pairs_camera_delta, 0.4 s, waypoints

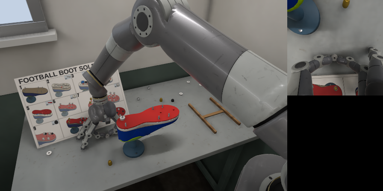R -163 177 862, 5 88 48, -93 21 -29, 11, tips 0 -20 158, 30 105 172, 0 14 160, -30 117 164. Base. Camera 656, -2 -81 -59

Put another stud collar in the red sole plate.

position x=+10 y=-33 z=-30 rotation rx=+0.2 ry=+1.9 rz=-0.1 grip=-11 thumb thumb_x=+0 thumb_y=+4 thumb_z=-2 index index_x=+0 index_y=-5 index_z=+3 middle middle_x=+0 middle_y=-6 middle_z=-3 ring ring_x=+0 ring_y=-13 ring_z=+9 | base forward=+0 left=+0 turn_left=+0.0
